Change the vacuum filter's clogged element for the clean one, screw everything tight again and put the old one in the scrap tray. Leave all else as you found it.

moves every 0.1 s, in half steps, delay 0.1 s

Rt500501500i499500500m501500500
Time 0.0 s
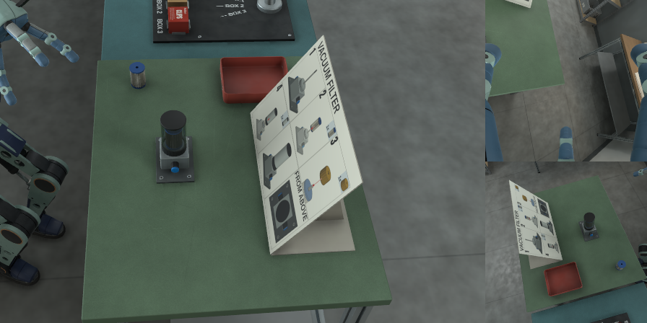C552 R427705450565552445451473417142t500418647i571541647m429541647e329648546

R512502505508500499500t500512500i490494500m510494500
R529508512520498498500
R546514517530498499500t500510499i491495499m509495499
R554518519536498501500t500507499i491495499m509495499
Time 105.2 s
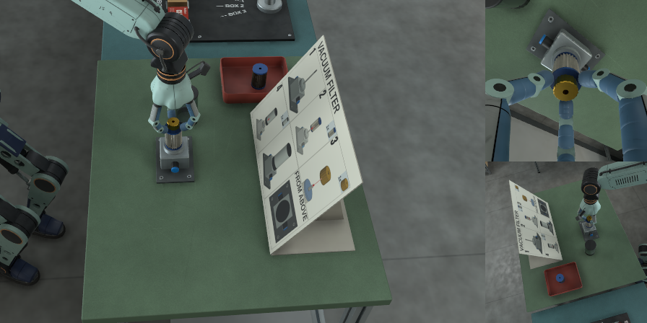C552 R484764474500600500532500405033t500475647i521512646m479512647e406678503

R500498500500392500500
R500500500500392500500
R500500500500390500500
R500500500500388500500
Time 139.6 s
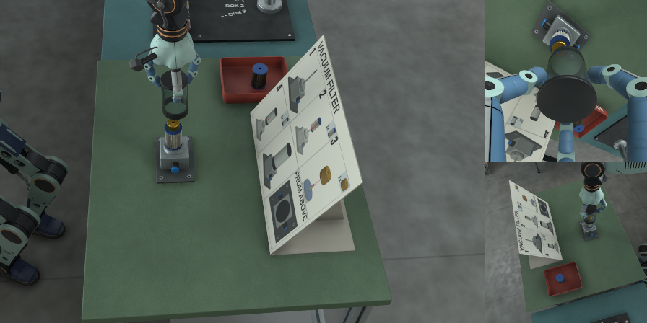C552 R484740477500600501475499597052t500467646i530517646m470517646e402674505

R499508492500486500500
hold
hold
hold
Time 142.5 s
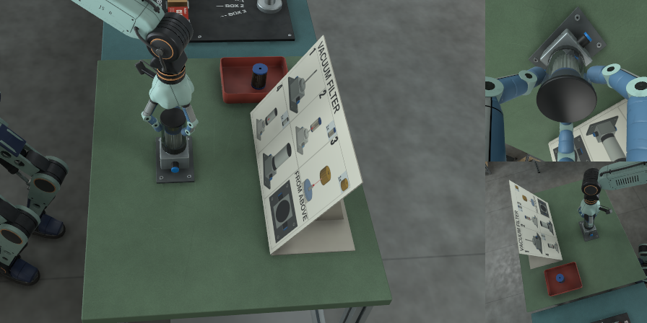C552 R484765475500600500595500530052t500467646i530517646m470517646e406678503

R502504501500604500500
R503504500500604500500
R503504500500602500500
R503504500500606500500
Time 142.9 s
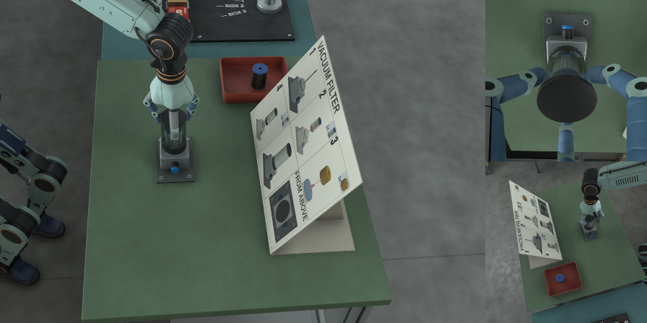C552 R484765475500600500589500455052t500467646i530517646m470517646e406678503

R501504498500606500500
R501504498500604500500
R501504498500606500500m525484488
R501504498500606500500
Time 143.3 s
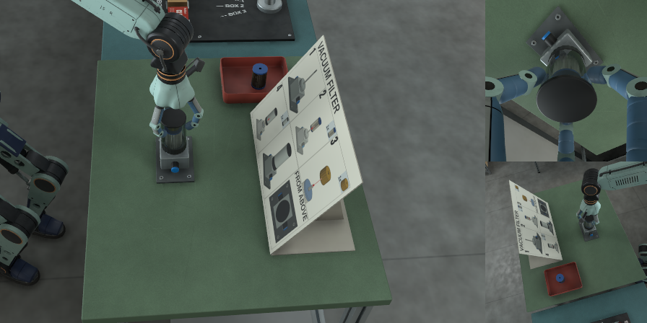C552 R484765475500600500531500405052t500467646i530517646m470517646e406678503

R501504498500602500500
R501504498500604500500
R501504498502604501500
R501504498502606501500
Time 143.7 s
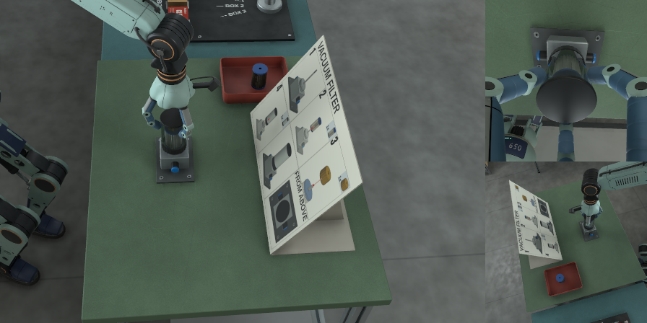C552 R484765475500600500456500410052t500467646i530517646m470517646e406678503

R501504498500604500500
R500504500499604502500
R500504500499604502500
R500504500500596500500
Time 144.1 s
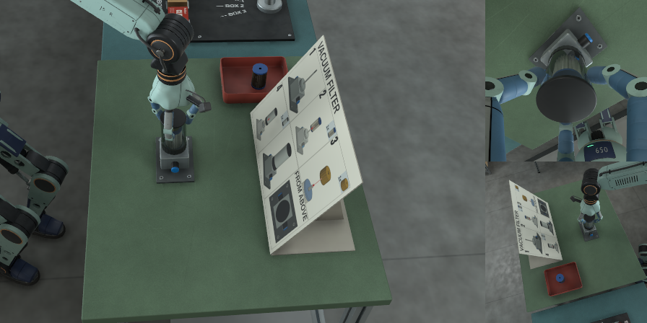C552 R484765475500600500405500468052t500467646i530517646m470517646e406678503

R498504499500562500500
hold
Ri475484488m526484488
hold
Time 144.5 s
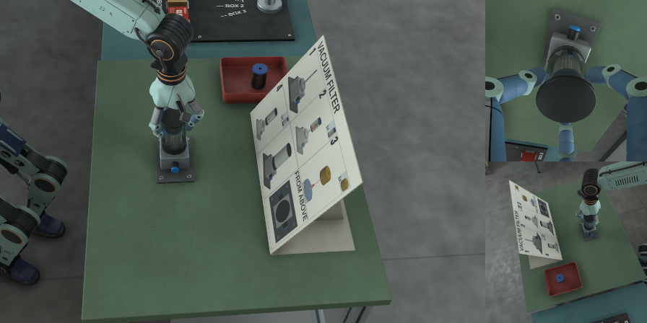C552 R484765474500600500401500513052t500467646i530517646m470517646e406678503

R500504500t500517494i481488492m520488492
Rt500506498i493496498m507496498
Rt500499500i501501500m499500500
R500504500502498501500t500497500i502502500m497501500
R500504500502490501500t500497500i503502500m497502500
R501502498500452500500
R500500500498412499500t500498500
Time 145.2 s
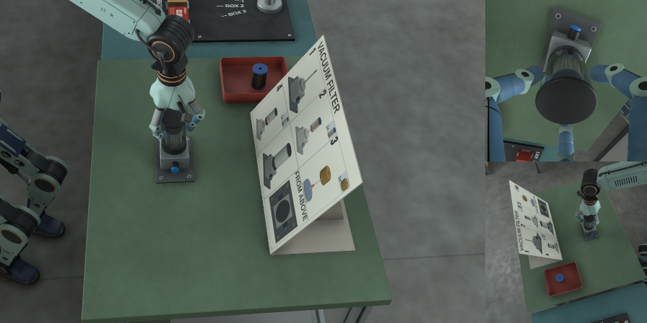C552 R484766474500600500400500506059t500463646i533519646m467519646e406678503

R500498500501392498500
R500498500501390498500t500498500
R500500500500390500500
R500500500500390500500i501501501
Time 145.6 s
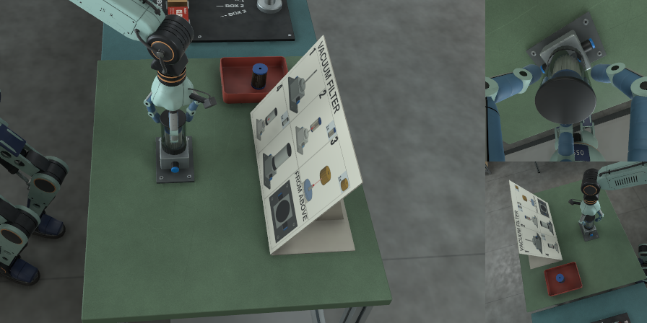C552 R484766474500600500426500433062t500461646i534519646m466519646e406678503

R500500500500388500500
R500500500501390498500m499501500
R500500500501390498500
R500500500500388500500
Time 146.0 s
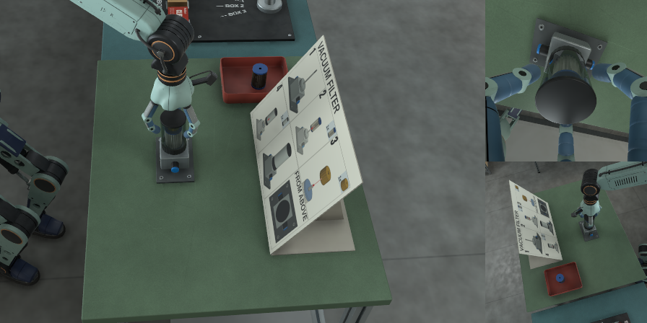C552 R484766475500600500500500400064t500460646i535520647m466520646e406678503

R500500500498390499500
R500500500500390500500
R500498500500392500500
R500500500500388500500
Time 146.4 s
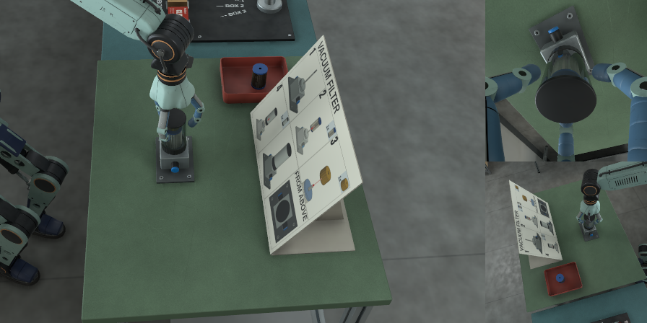C552 R484765475500600500574500433064t500460646i535520647m465520646e406678503

R500500500500390500500
R500500500500392500500
R500500500501390498500
R500500500500390500500
